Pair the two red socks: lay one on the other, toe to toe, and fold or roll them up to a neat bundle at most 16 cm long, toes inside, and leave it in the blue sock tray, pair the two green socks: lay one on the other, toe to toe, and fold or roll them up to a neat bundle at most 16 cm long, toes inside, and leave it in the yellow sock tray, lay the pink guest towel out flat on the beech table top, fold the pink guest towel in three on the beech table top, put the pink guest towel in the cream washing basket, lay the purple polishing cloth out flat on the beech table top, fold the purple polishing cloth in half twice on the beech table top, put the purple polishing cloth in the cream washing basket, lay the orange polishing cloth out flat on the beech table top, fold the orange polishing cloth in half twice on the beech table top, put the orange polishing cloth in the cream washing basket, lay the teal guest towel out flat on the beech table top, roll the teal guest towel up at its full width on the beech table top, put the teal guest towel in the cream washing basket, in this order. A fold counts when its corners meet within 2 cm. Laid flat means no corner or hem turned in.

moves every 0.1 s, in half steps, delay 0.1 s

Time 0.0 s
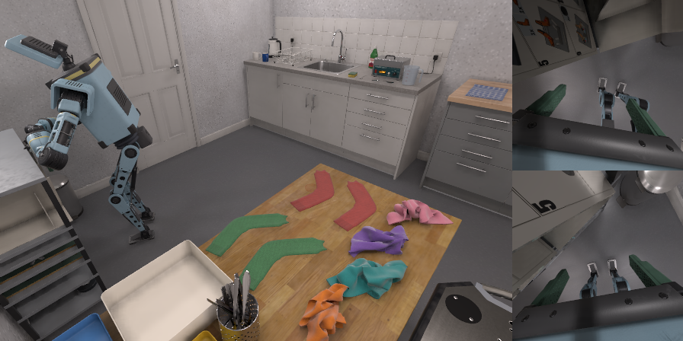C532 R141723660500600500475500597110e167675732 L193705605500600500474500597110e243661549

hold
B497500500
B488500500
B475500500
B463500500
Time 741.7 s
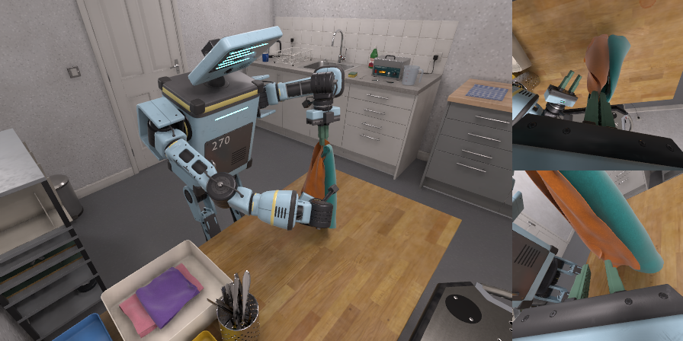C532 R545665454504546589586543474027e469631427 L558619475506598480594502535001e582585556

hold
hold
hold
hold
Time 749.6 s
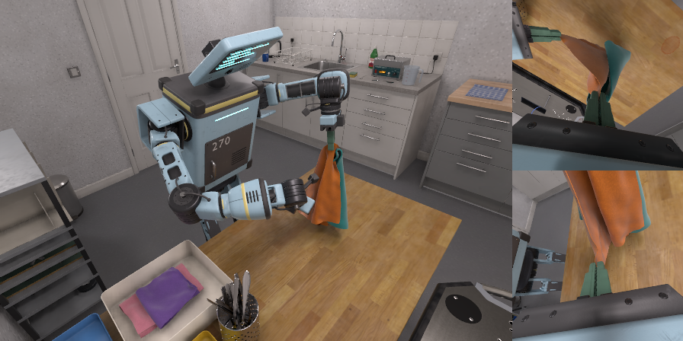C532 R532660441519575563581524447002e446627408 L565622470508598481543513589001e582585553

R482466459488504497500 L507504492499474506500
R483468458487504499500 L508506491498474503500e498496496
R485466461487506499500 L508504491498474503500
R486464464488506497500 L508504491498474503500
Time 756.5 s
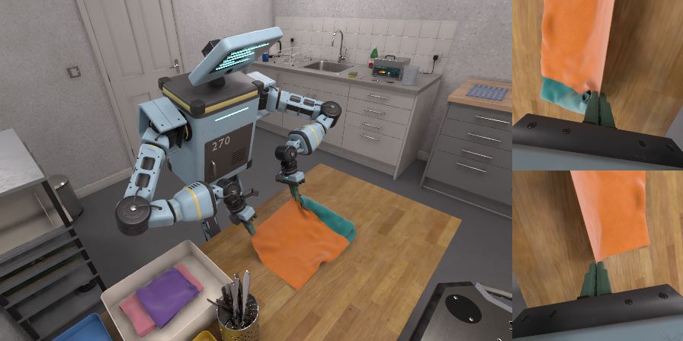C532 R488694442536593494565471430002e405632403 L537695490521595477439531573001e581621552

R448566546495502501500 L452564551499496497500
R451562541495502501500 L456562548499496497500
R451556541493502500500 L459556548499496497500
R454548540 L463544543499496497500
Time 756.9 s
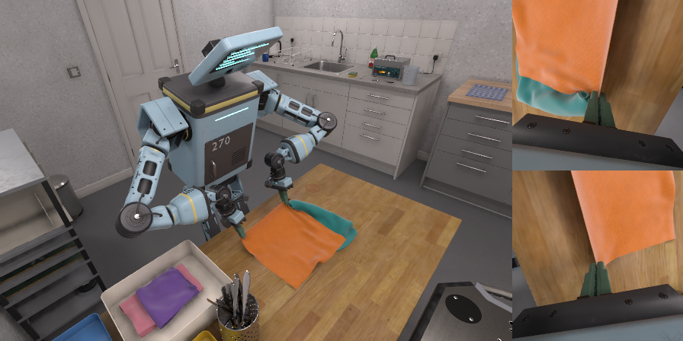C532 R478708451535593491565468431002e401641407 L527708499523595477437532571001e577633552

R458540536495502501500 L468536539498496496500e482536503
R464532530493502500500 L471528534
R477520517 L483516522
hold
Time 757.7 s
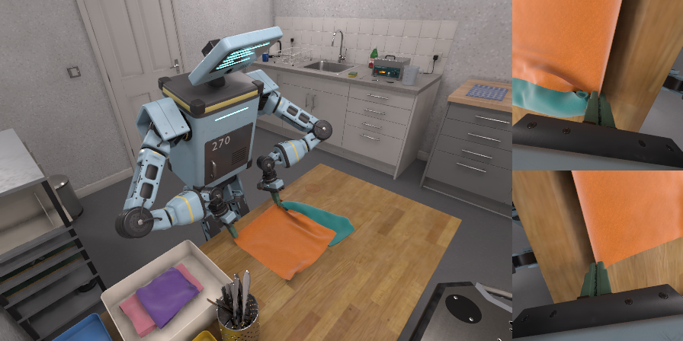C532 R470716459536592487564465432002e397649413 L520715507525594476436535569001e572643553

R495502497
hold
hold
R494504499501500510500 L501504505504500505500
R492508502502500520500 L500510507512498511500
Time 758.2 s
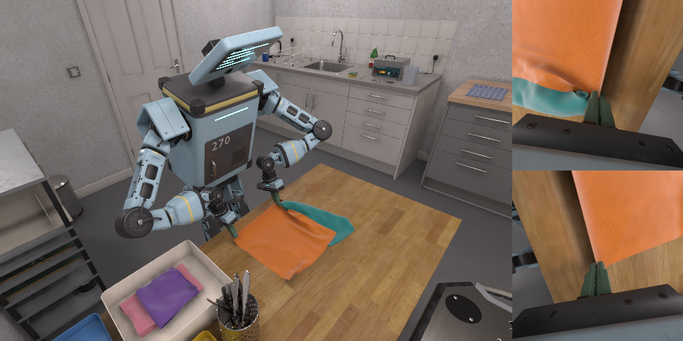C532 R470716459536592487564466432002e397649413 L519715507525594476436534568001e572643553

R491512504504502525500 L499514506517496514500
R487514506506502526500e540502495 L498516508517496514500
R487512506506500526500 L498514508516496516500
R488512505505500528500 L498510508516496516500
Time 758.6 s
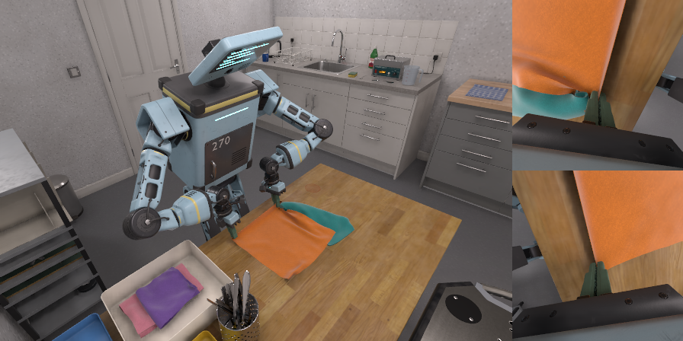C532 R468718461520597491569479430002e403649412 L518718508515598486431520570001e573642554

R491510504508502526500 L499508506516498516500
R492508502512502523500 L500510504516500516500
R495506501515500522500 L501508505518500517500
R496506500515500522514 L501508505519500515514
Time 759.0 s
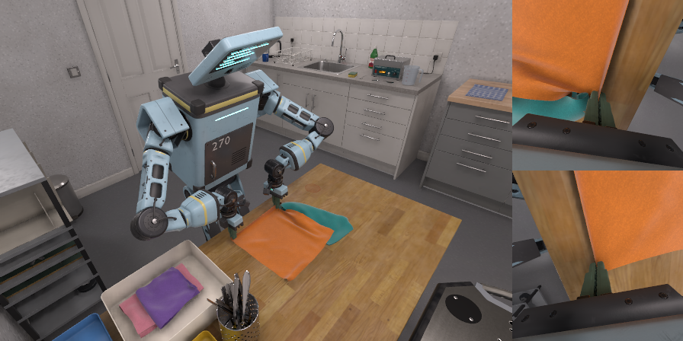C532 R467719462504600498571496429002e409649412 L518720509503600497429504570001e574640554

R492506502511500518512 L499506506515500513512e503488490
R487502506509500512522 L495502509513500510520
R490498510508500509500 L492498509509500508500
R492498507508500509500 L492502509508500509500
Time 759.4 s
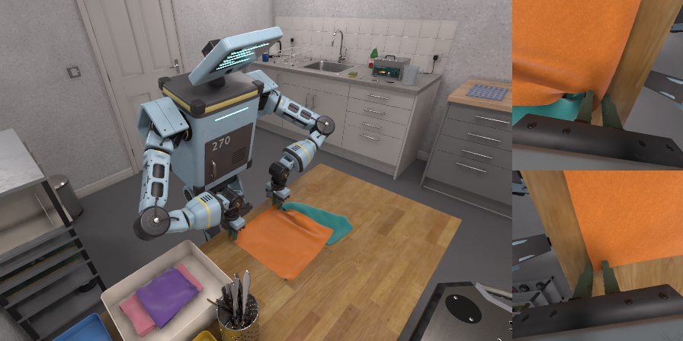C532 R466720462494600505570508430018e412649411 L517721510494600507429491570016e575638553

R492498507510500510500 L493502512510500510500
R487498511510500510500 L491500516510500510500
R481498517508500507500 L485498522508500507500
R476500521 L481498526
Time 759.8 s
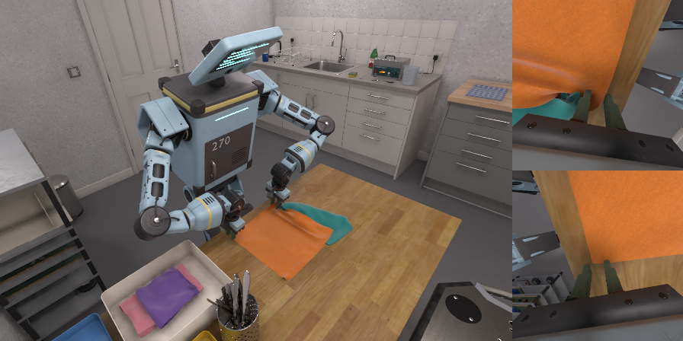C532 R463719464486598513569519430024e412648411 L515721513487598514430481569024e575638553

R475500523 L478500526
R477500524 L479502525
R489500512 L483502518
R503502495 L490500510
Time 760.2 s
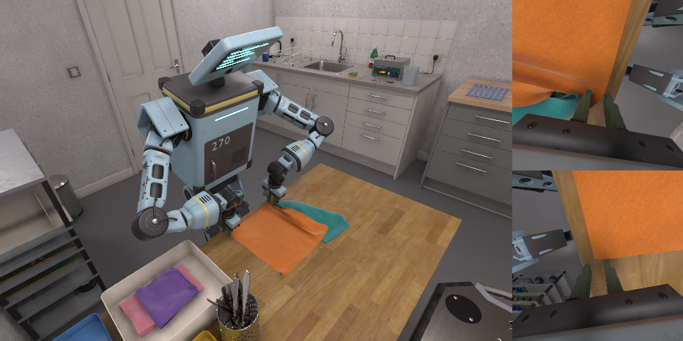C532 R459719469486598514569520431024e410650412 L511721519486598515430480569024e574640555

R507496492 L493496508
R500488500500500500503 L493490508499500502503
R498480503497500498500 L499480506498500499500
R503474499494500494503 L509472501494500494503
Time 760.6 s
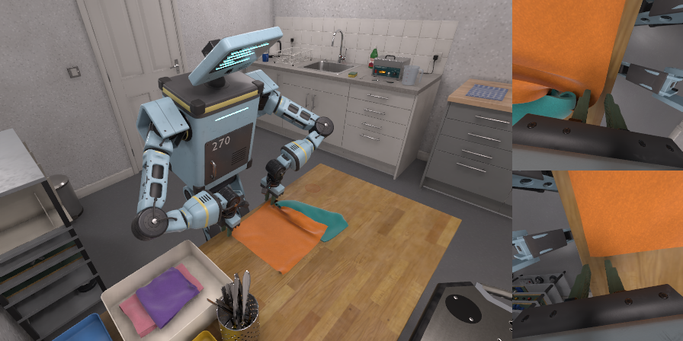C532 R459718468486598513569520431027e410649412 L509720520486598514430480569027e574640556

R508466493492500493500 L521466500493500492500
R511460493492500493503 L528460500493500492503
R517456491493500492500 L532456500492500493500
R521454487493500492503 L533454498492500493503
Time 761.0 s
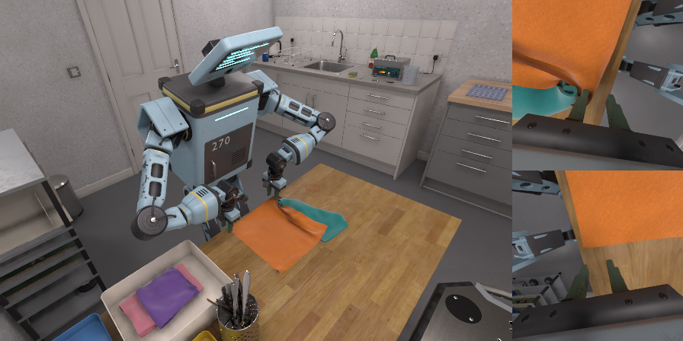C532 R461710467491599508570512430033e410647410 L514712520492599509429487570032e577636559

R524458486492500493500 L533456498492500491500e516462516
R527460490492500493503 L532458500492500491503
R526466492491500492500 L530464501492500493500
R522472494491500492500 L526472499492500493500
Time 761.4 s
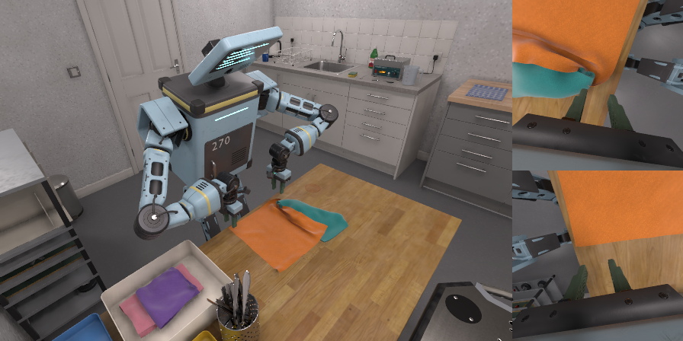C532 R466701465497600502570504429039e413644409 L521703520498600503429496570038e580628563

R514482496494500494500 L517484498
R506492497 L507494500499500497500
hold
L500500500
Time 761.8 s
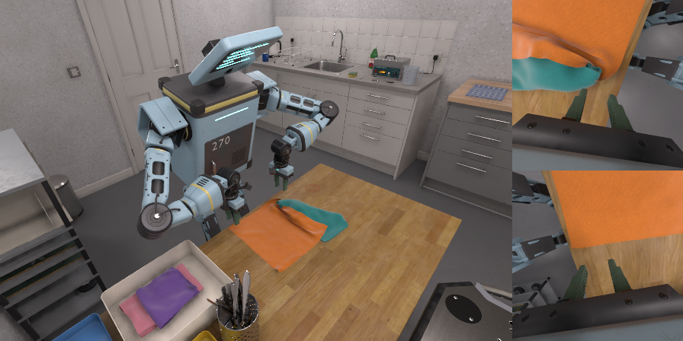C532 R469698464500600499571499429039e416644408 L524700520500600500429500570038e581625567

L500500500500502500505
L508498493500510500500
L519494483500520500500
L528492472500526500500
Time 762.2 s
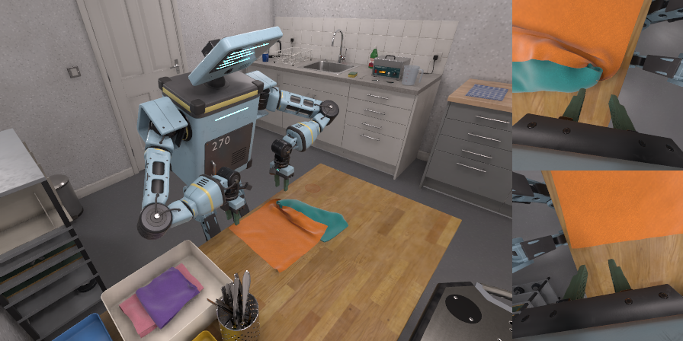C532 R469698464500600499571499429039e416644408 L525699519501600500432500574043e582625566

L532492465502528501500
L536494461503528499500
L538494458503528499505
L542496451502528501500
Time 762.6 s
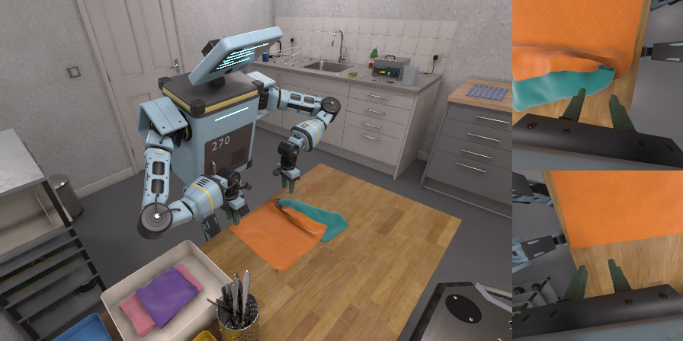C532 R469698464500600499571499429039e416644408 L531698512501600501447499585043e583620564

L546496444500528500500
L548498440500528500500e500478468
L548498437502528501500
L549500436502528501500
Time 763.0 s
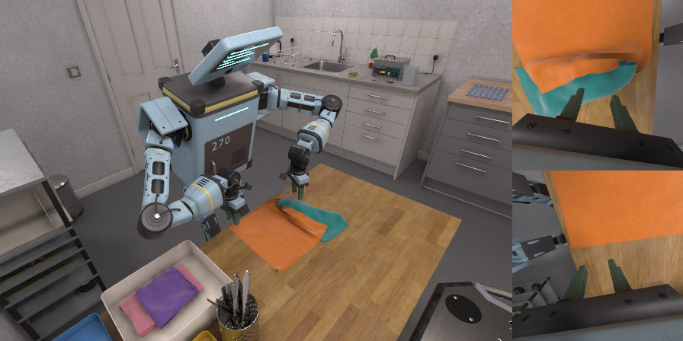C532 R469698464500600499571499429039e416644408 L542697499501600502468498595048e583616558

L548502437501528498503
L546506436501530498500
L545510434500530500500
L544516433500528500500
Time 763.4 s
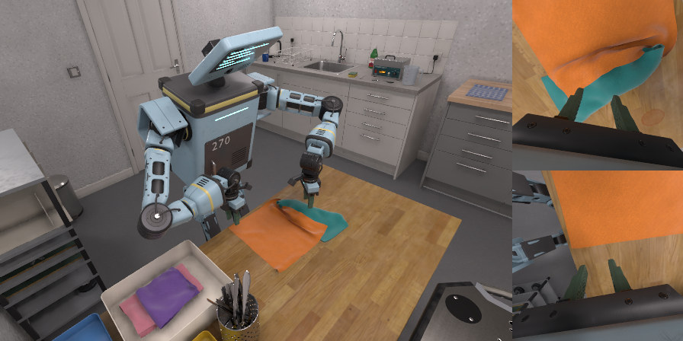C532 R469698464500600499571499429039e416644408 L552698485501600504489496599051e581614550

L539520432500528500503
L534522434503528499500e477508443
L529522438503528499500
L524524442500528500500
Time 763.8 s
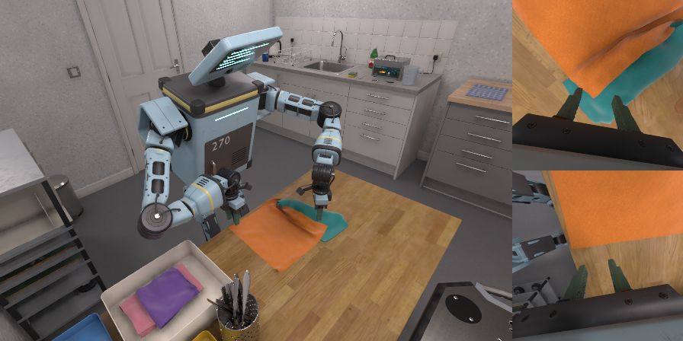C532 R469698464500600499571499429039e416644408 L560702473502600505507495600054e578616539

L519526447500528500504
L516528452500528500500
L511528458500528500500
L507528465501528498500
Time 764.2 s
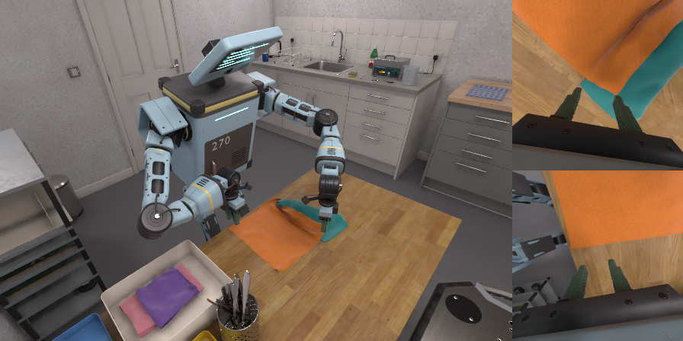C532 R469698464500600499571499429039e416644408 L564707461502600505528494596058e571621528

L505526471501528498500
L501520482500520500500
L500508493500510500505
L501502498
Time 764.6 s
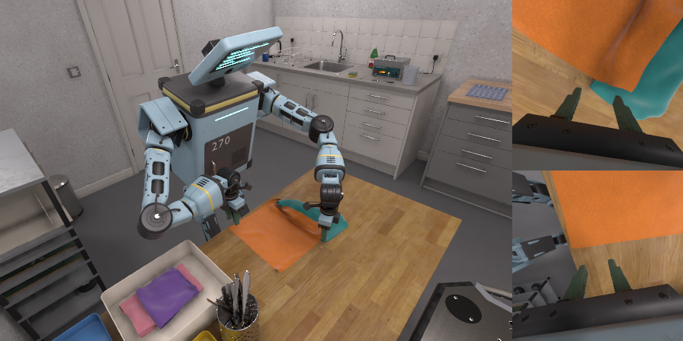C532 R469698464500600499571499429039e416644408 L565713454503600506546493588058e566625522

hold
L500500500498498499497
hold
L502500501500500500500
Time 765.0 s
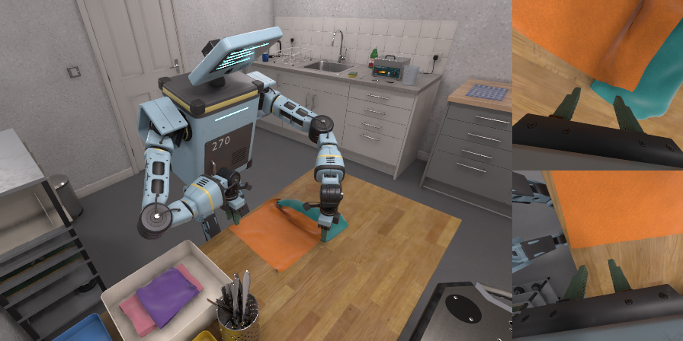C532 R469698464500600499571499429039e416644408 L565713454504600505546494588060e566625522

hold
hold
L499512497500506500500
L499524497500514500500
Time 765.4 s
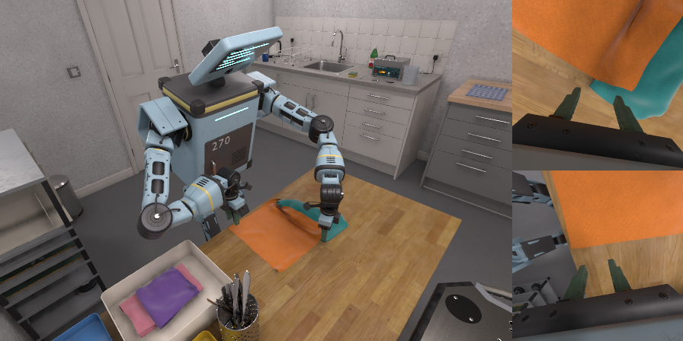C532 R469698464500600499571499429039e416644408 L565713454504600505547494588060e566625522

L501532498500516500500
L502528497500516500500
L501524498
L500518500
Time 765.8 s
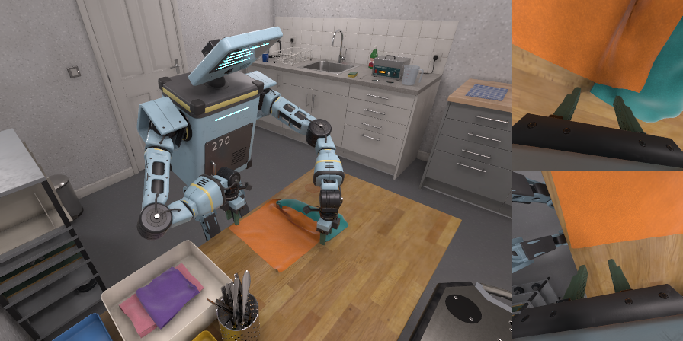C532 R469698464500600499571499429039e416644408 L565719454504600505557493582060e563629520

L500516500
L502516501500500500492e494502494
L502510504
L506502506501500498486
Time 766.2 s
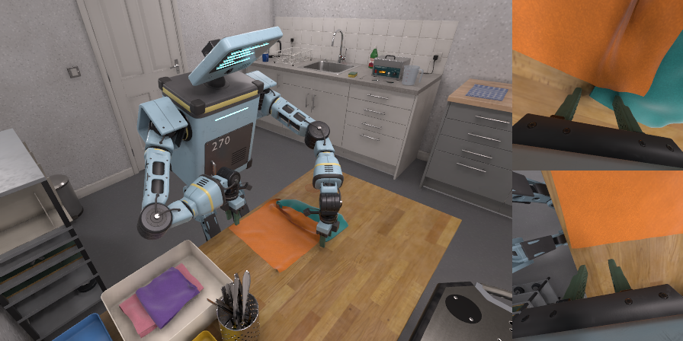C532 R469698464500600499571499429039e416644408 L565723454504600505557494582052e562631519

L507502508
L507502508501500498490
L507502508504500498490
L505502507504500498491
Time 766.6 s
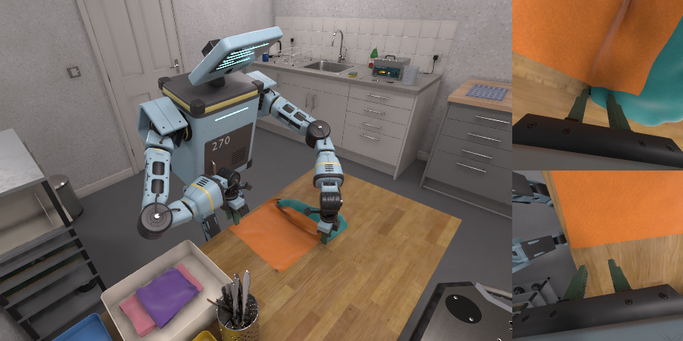C532 R469698464500600499571499429039e416644408 L567723456505600506556492582033e562630520

R500500500 L505502507504500498500
L505502507504500498493
L507502508504500498500
L506502510503500499491
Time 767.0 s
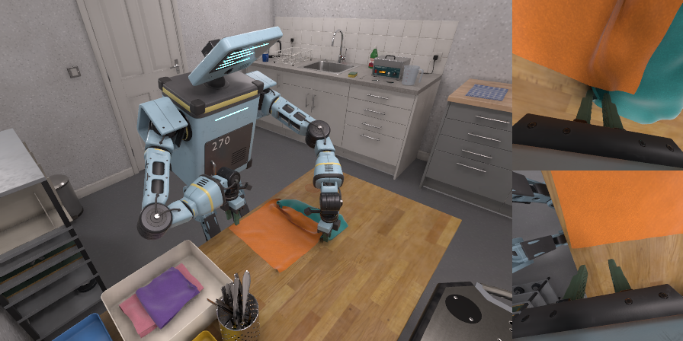C532 R469698464500600499571499429039e416644408 L568723457507599509556488582017e562630520

L506502510501500498491
L505504507500500500497
L508504507500500500500
L506506506500500500504
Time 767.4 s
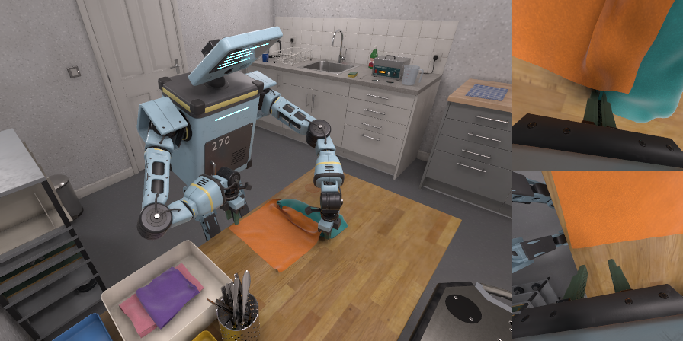C532 R469698464500600499571499429039e416644408 L569722459507599510556487582003e563629521

L504506505
hold
L502506504500500500495
hold
hold
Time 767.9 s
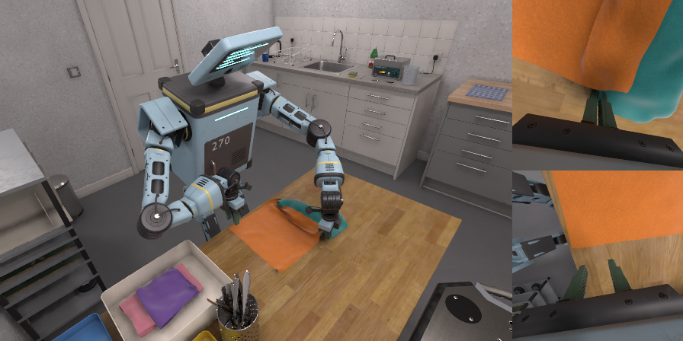C532 R469698464500600499571499429039e416644408 L569722459508599510556488582004e564629521

hold
hold
hold
hold
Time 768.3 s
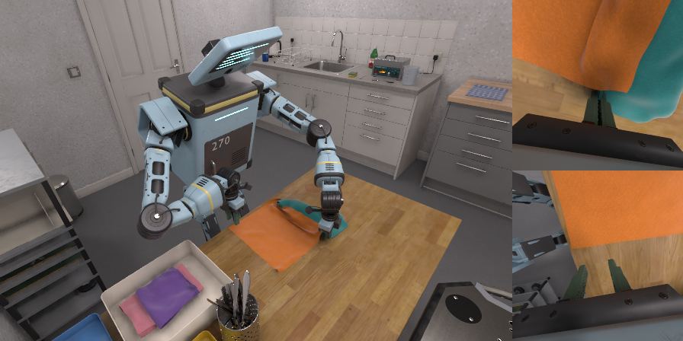C532 R469698464500600499571499429039e416644408 L569722459508599510557488582002e564629521

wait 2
L502500504499496502500
L505496503496492502500
L508490502494490503500
L509484501494490503500
L512484503494490503500
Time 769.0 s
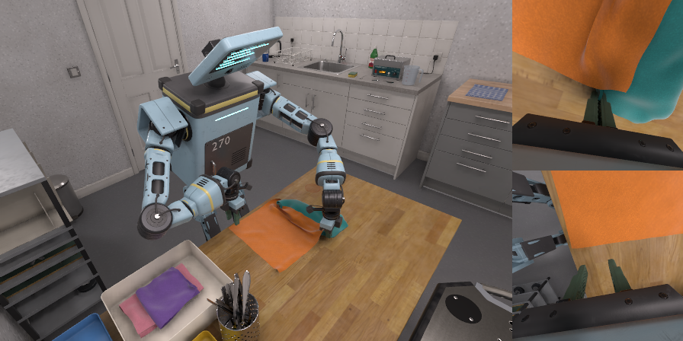C532 R469698464500600499571499429039e416644408 L570721460506600508553490584002e566629523

L513488505494490503500
L517492507495490504500
L517494507495490504500
L517496507494490503500
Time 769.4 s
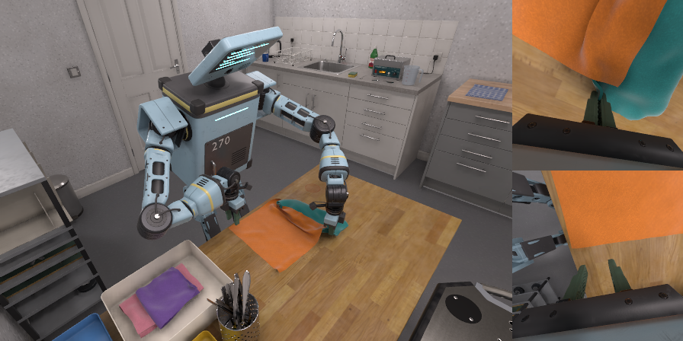C532 R469698464500600499571499429039e416644408 L573719461503600504547495588002e569627527

L513498505494492503500
L508500502496494502500
hold
hold
